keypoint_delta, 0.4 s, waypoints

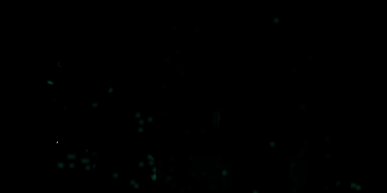R 99 424 716, 79 57 22, 56 -82 14, 114, tips 18 -13 147, 25 120 150, 5 125 149, -15 125 145, -33 123 122. L 4 -51 1578, 100 0 0, 0 77 64, 0, tips 25 -53 95, 21 -56 148, 7 -52 88, -12 -48 79, -27 -46 71. Camera 1209, 0 21 98, 100 0 0

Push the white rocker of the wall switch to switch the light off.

R500499500499501501499501501t500500500i500505498m500500500l500500500 L505500500500501502500501502t500500500i500499500m500500500r500500500l500500500
